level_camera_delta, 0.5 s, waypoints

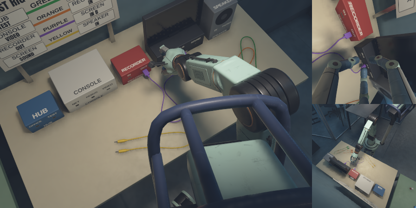R 18 954 641, -28 73 62, 43 -48 76, 27, tips 0 -21 147, 19 11 147, -19 10 147. Base. Camera 1113, -2 90 43, 100 2 0

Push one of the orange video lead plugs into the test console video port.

R598504524444487470499t500499500i500500499m500500500 B500500500
